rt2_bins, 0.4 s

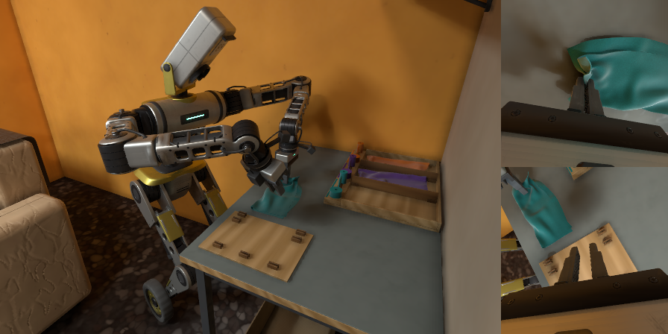R 524 -35 906, 1 53 -85, 100 -2 0, 18. L 347 225 767, 1 -4 -100, 30 -95 4, 4. Base. Camera 992 -586 1321, -65 63 -44, 70 72 -1

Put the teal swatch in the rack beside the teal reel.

0 128 128 128 128 128 128 214 132 118 158 133 130 128 242 128 128 128
